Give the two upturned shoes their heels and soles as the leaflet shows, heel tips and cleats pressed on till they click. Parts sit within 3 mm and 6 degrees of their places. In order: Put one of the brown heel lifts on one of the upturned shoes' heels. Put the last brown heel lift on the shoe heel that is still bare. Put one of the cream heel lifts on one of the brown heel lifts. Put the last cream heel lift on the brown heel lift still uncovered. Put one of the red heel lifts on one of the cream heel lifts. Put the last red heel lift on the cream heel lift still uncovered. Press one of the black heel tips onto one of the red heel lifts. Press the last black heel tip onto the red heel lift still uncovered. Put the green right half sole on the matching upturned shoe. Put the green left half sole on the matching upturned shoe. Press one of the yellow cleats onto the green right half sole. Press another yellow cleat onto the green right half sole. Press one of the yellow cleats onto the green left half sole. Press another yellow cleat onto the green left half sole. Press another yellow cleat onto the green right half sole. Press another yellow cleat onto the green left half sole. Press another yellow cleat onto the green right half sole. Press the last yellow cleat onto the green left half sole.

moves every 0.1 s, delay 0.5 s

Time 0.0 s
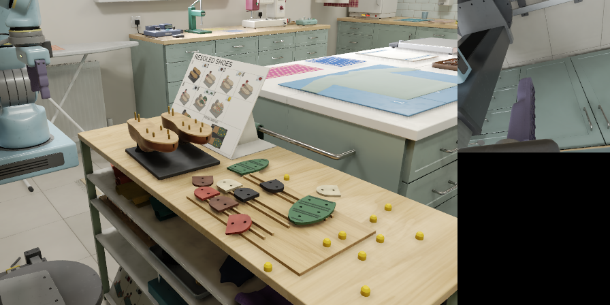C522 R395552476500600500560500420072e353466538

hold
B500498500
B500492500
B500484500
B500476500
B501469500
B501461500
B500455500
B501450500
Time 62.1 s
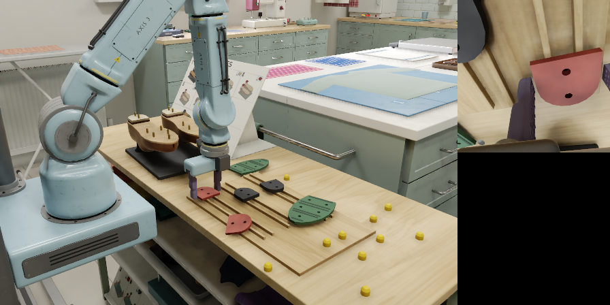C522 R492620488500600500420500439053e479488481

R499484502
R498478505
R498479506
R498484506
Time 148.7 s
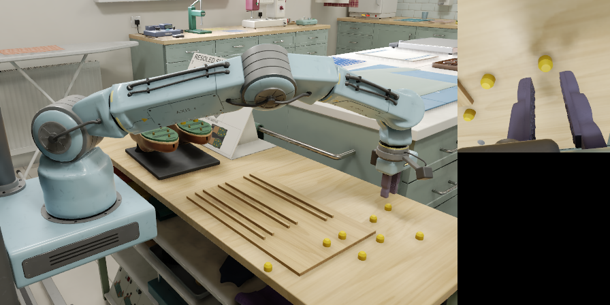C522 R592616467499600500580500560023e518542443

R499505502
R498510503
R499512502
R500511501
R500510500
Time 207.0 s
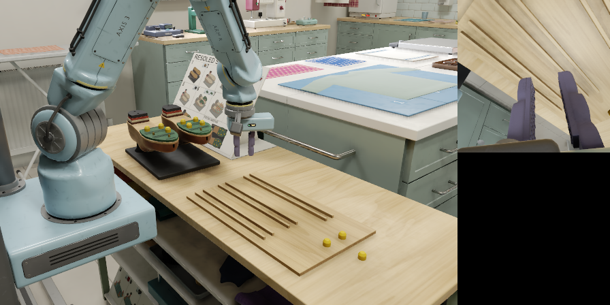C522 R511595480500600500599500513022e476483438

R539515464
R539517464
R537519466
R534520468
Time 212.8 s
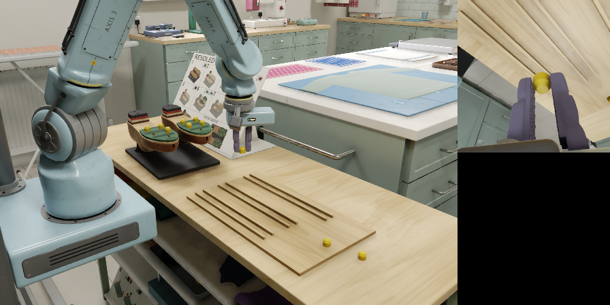C522 R502588481501600500599499513015e464475442

R460497533e489496520
R461499533e491498521
R460500533500500500500e494500522
R461502533
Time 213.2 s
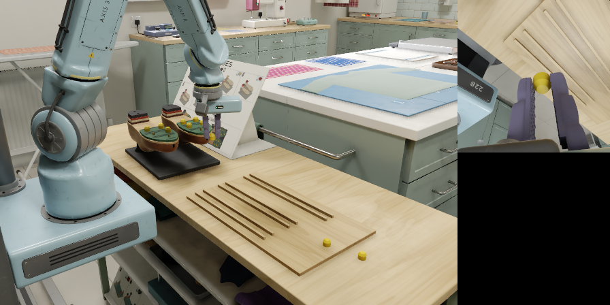C522 R484585496500600500599500513015e455471451

R461505533
R463509531
R468512527
R477512519
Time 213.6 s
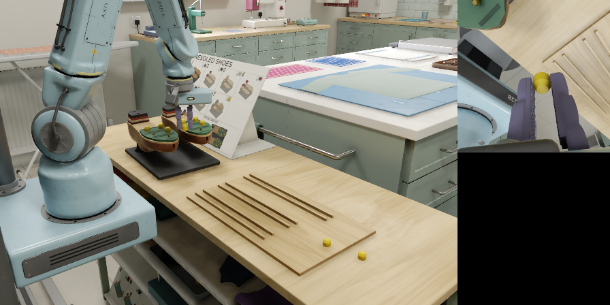C522 R466584511500600500599500513015e451470461

R485510512
R493506505
R499502501
hold
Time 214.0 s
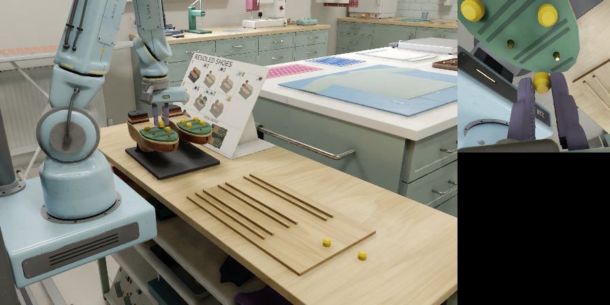C522 R449588524500600500599500513015e452472474

hold
R500501500
R501503499
R501505499
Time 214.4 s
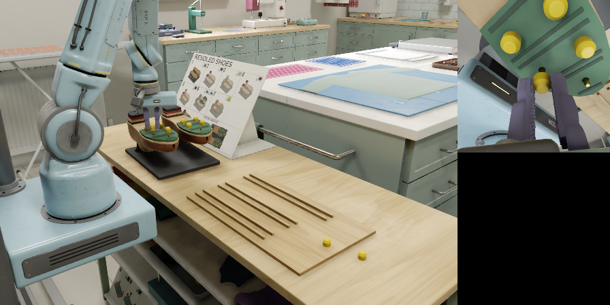C522 R445591527500600500599500512015e453474479

R501505500
R500506500
R500506500
R500506500
R500506500
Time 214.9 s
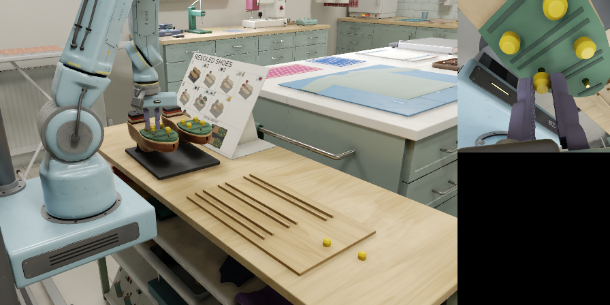C522 R446592527500600500599500513015e454474480

R500505500
hold
hold
R500502500
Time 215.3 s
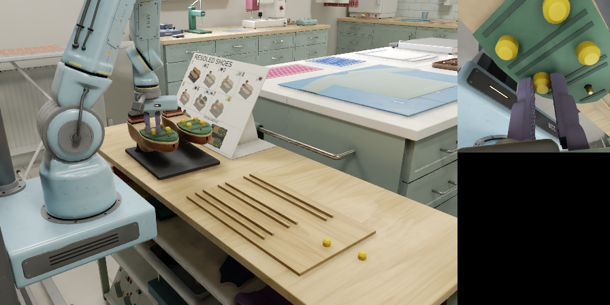C522 R446594527500600500599500512015e455475482

R500499500
hold
hold
hold
hold
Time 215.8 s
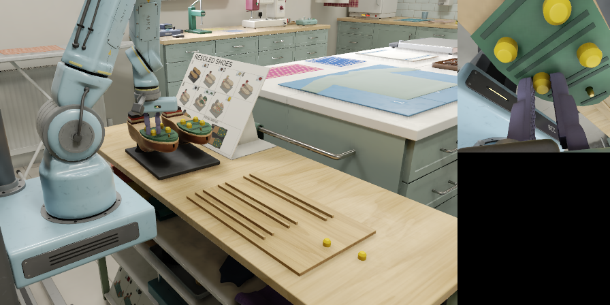C522 R446595527500600500599500513015e455475482

hold
R500498500500500500514
R500498500500500500507
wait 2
R500500500
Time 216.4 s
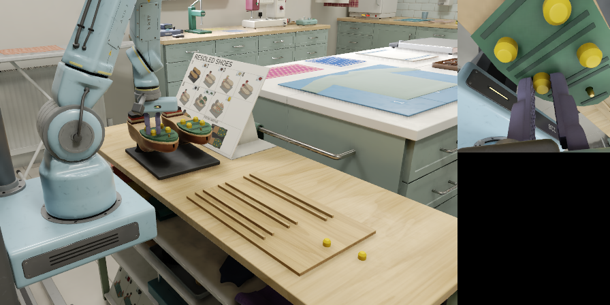C522 R446595527500600500599500513015e455475482

R499498500
R499494500
R499488500
R504485496
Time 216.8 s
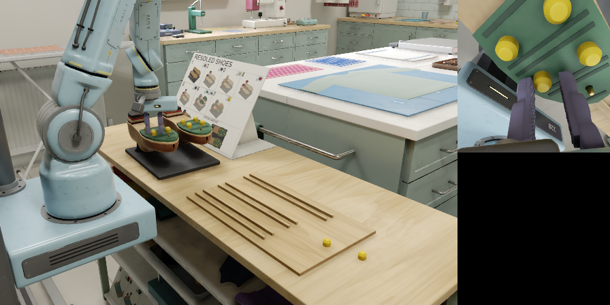C522 R445594527500600500599500513022e455475482

R513487489
R523491482
R532494475e502495473
R538496470e504496471
R540498468e504498473
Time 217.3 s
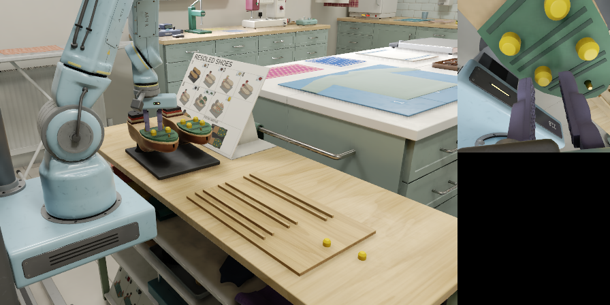C522 R445590527500600500599500513022e452473477

R540500467e505500475
R540501466e507501477
R539502467e509502478
R539503467e511504479
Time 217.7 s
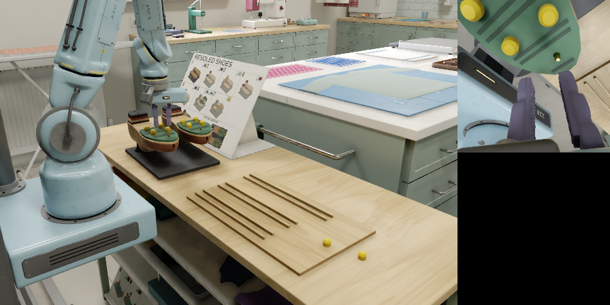C522 R457586518500600500599500513022e453471466

R539503466e513505478
R539504466e514507478
R539505465e515509477
R538506466
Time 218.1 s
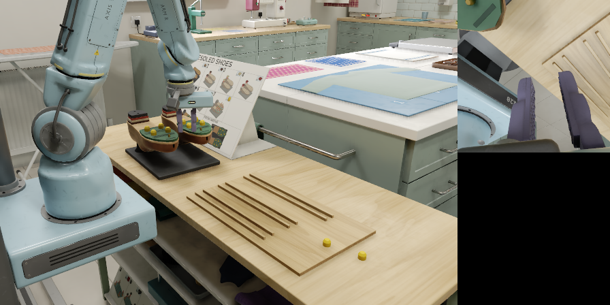C522 R475586503500600501599500513022e456471455

R538507465
R537508465
R536508465500501500500
R536509465
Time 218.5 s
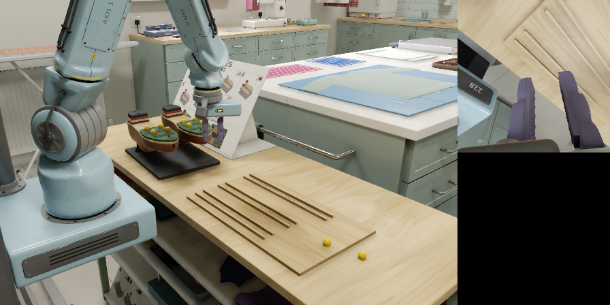C522 R492588488500600500599500513022e462474445

R536511464
R536513463
R534514464e518521475
R534515464
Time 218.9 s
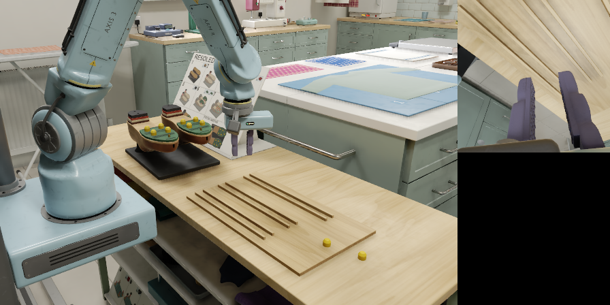C522 R509591472500600500599500512022e469480434

R533518464
R532521464
R530524466
R526526470
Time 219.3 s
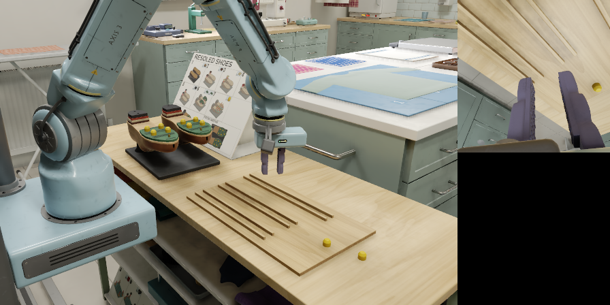C522 R525597455500600500599500512022e477488424

R519524477
R512519486500499499500
R506512493
hold
